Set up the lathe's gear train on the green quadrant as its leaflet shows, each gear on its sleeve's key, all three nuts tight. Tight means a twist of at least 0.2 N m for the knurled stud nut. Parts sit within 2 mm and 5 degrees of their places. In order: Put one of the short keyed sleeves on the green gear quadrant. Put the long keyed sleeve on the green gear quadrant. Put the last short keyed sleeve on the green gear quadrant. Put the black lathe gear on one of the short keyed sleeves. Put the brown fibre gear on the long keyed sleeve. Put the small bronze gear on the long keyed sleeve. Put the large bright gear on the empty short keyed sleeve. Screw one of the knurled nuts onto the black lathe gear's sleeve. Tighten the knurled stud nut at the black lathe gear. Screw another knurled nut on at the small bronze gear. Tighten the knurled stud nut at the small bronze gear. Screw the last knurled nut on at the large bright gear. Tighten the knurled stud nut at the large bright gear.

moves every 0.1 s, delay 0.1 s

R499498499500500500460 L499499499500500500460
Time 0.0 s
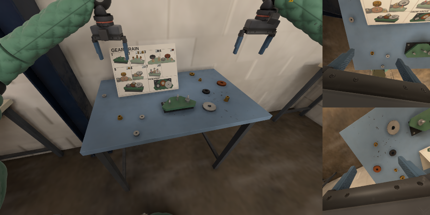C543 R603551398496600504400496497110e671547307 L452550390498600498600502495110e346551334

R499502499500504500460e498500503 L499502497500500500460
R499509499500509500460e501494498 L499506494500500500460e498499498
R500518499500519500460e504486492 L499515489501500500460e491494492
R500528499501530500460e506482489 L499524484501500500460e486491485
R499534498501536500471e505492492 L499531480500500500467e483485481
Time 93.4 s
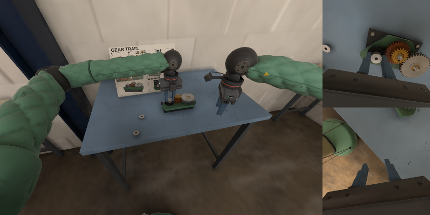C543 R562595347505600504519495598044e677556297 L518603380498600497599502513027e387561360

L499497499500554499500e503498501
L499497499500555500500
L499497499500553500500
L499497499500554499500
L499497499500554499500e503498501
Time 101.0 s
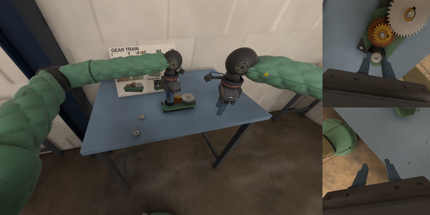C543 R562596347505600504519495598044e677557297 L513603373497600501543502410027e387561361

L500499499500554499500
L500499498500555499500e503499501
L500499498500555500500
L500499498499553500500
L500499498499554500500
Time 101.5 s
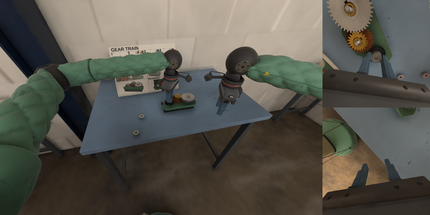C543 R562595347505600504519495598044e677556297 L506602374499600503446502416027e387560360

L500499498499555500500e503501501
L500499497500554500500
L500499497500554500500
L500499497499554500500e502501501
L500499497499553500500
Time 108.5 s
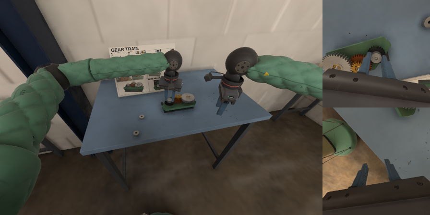C543 R562595347505600504519495598044e677557297 L504603382502600501403501525026e387559360

hold
hold
L499499499500507500500
L499499499500514500500
L499499499500512500500
hold
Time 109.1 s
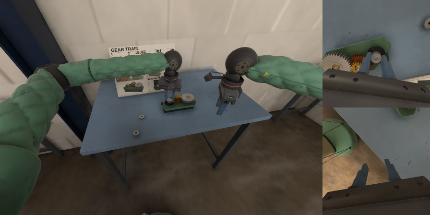C543 R562596347505600504519495598044e677557297 L504603383502600501405502530026e387560360

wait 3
L499500499
L499501499
hold
hold
L499500499500501500515
L499499499500501500509
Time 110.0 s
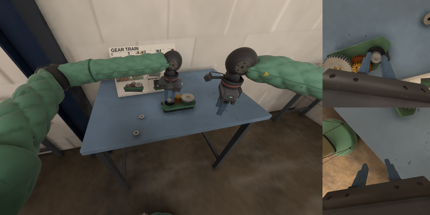C543 R562596347505600504519495598044e677557297 L504603383502600501406502534026e387560361

hold
hold
hold
R498499498
R493500498500498500500 L499493499
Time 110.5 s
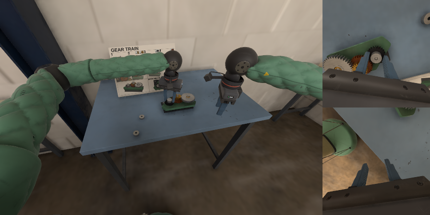C543 R562595347505600504519495598044e677556297 L504603383502600500406502535035e387560360

R486500497500495500500 L499486499
R474502495500490500500 L495478501500495500500e498490500
R463505494500485500500 L489473504500488500509e493485498
R456506493500483500500 L478477507500476500500
R453506492500482500500 L470484510501465500500
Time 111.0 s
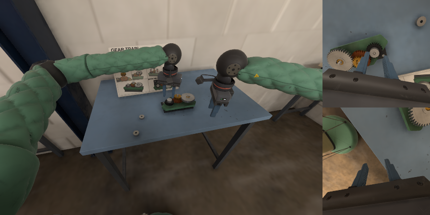C543 R552597345504600504505496600044e671558307 L502595383502600501404502527035e385554360

R453506492500482500500e465507541 L466489511501461500500
R452506492500481500500e462505541 L465490512500459500500
R454505492501482500500 L467490512500461500500
R452506492500482500500 L466489513500460500500
R453507493500482500500 L466490512500460500500
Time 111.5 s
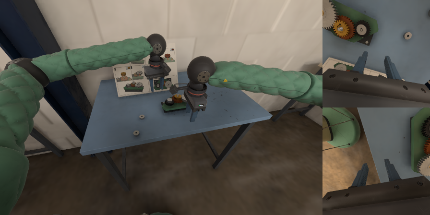C543 R528601341503600506471495596044e652561329 L485589385501600502409502458044e372551353

R454506493500482500500 L466491511500460500500e480495487
R455507492500481500500 L467490511500460501500
R455507492500482501500 L467489511500461501500
R454508492500482501500e455507525 L467488511500460500500
R455507493500482500500 L468488511500461500500
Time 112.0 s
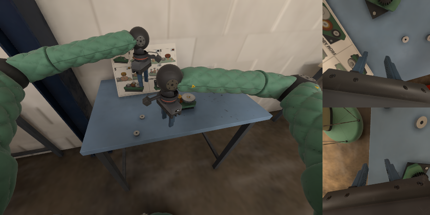C543 R503606337501600506440496580044e627565347 L470584388499600502464501407044e359549345

R455506494501482500500 L469489511500462501500
R454506494501482501500 L471491511500464501500e488496490
R457506493500482501500 L478493508501472500500
R461507492500484501500 L486494505501482500500
R472505494500488500500 L495496502500491501500
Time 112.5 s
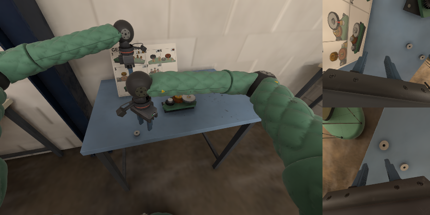C543 R480610334499600506417496555044e601566358 L459580393498600501530502404044e351546337

R484501496500493500500
R494499497500497501500
R499499498500499501500
hold
hold
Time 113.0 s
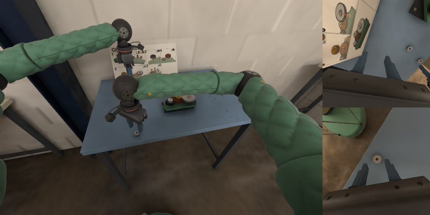C543 R471612332498600506410496544044e592567361 L458579394497600501537502407044e351546337

hold
hold
L502498499
L503498499
R501498499
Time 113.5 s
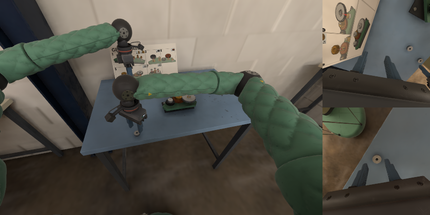C543 R471612332498600506410496544044e592567361 L459579394497600501537502407044e351546337

L502498498
hold
L501498499
R501501499
R500505499
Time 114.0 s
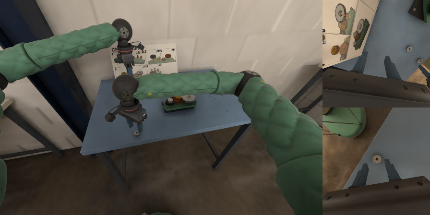C543 R471612333498600506410496544044e592567361 L459579394497600501537502407044e351546337

R500511500
R500518500
R500521500
R500516500
R500510500
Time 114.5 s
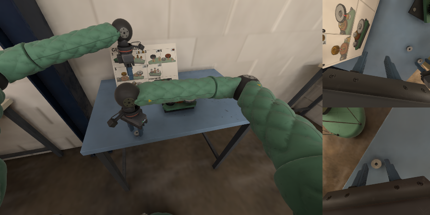C543 R471620333498600506410496544044e592572360 L459579394497600501537502407044e351546337

hold
hold
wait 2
R501499499500500500460
R501499499500500500460
R501499499500500500460
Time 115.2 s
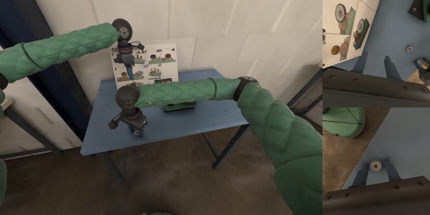C543 R470622333498600506410496544044e592573360 L459579394497600501537502407044e351546337

R501498499501500500460
hold
R501499499500500500500
R501497499
R500491499
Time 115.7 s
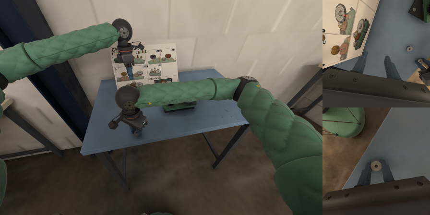C543 R471622333498600506410496544026e592573360 L459579394497600501537502407044e351546337

R502482500500499500500
R506472504500496500500
R514469512500490500500
R525475524500482500500
R534483532500476500500
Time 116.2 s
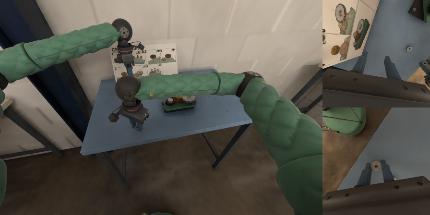C543 R474612336498600506407496537026e595567360 L459579394497600501537502407044e351546337

R537486536500474500500
R536487536500474500500
R536486534500474500500
R536485533501474500500
R536485534501474499500
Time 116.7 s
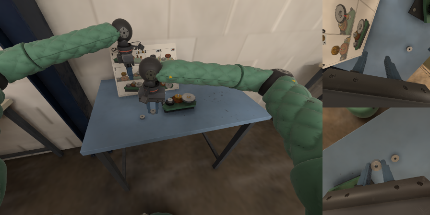C543 R492605355495600503401495491026e616562353 L459579394497600501537502407044e350546337

R536486535500474499500
R537486535500474500500
R537486534501474500500
R538487534501474500500
R534490531500476499500
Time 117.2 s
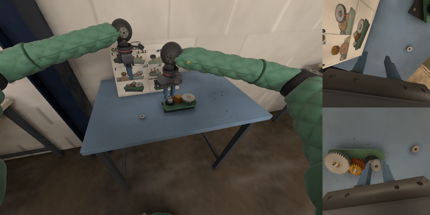C543 R513597375494600501417496445026e632558345 L458579394497600501537502407044e350546337

R527495524500480499500
R518500516501486500500
R509506507
R503508501500498500500
R501507499
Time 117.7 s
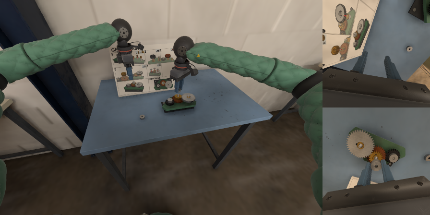C543 R525597387494600500438496422026e639558340 L458579394497600501537502407044e350546337

R500504499
hold
hold
R501498498
hold
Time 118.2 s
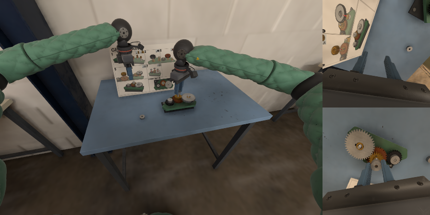C543 R525599387494600499438496422026e639559340 L458579394497600501537502407044e350546337

hold
hold
R501500499
R501503498
R501504497500501500500
R501504498
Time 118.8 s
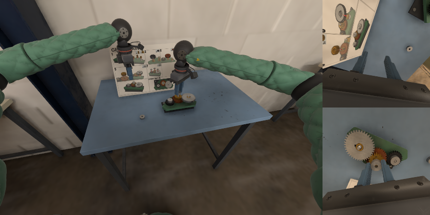C543 R525600387494600499438496422026e639560340 L458579394497600501537502407044e350546337

R501504499
R500503499e499501501
R500503499
R501503499
hold
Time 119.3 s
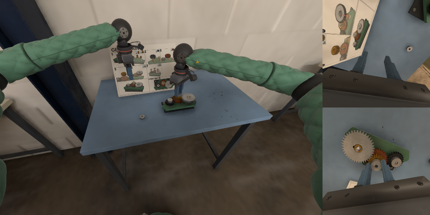C543 R525603387494600499437496422026e639560340 L458579394497600501537502407044e350546337

hold
R501500499500522500500
R500499499500544500500
R500499499500553500500
R501499499501553500500
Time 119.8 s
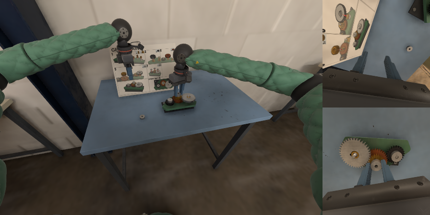C543 R525603386495600502411496454026e639560340 L458579394497600501537502407044e350546337

R501499499501554500500
R501499499500553501500
R501499499500554501500e498503501
R501499499500554500500
R501499499501554500500
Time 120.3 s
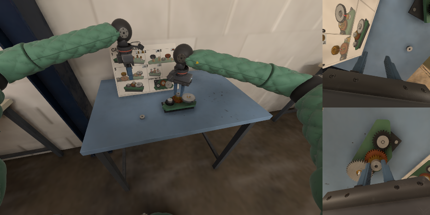C543 R524603386499600506414496551026e639562340 L458579394497600501537502407044e350546337

R501499499501554500500
R501499499500554500500
R501499498500554501500e498503501
R501499498501554500500
R501499498500554500500
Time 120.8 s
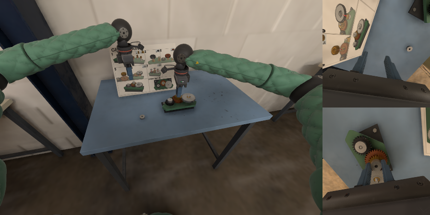C543 R522603386504600504497496600026e639562340 L458579394497600501537502407044e350546337

R501500498500553500500
R501500498501554500500
R501500498500552500500
R501500498500553500500
R501500498500553500500e498504501
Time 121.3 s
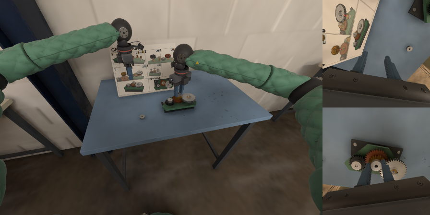C543 R522603388506600499583496556026e639564340 L458579394497600501537502407044e350546337

R501500498500553500500
R501499498500554500500
R501499498500554500500
R501500498500553500500e499502501
R501500498500554501500
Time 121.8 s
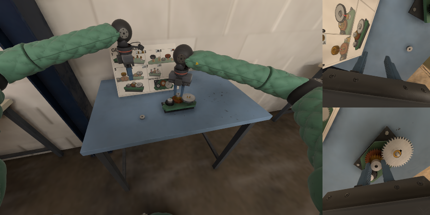C543 R523604389503600495592496461026e639565340 L458579394497600501537502407044e350546337

R501500498500553500500
R501500498500553500500
R501500498500542500500
R501500498500524500514
R501500498500509500509
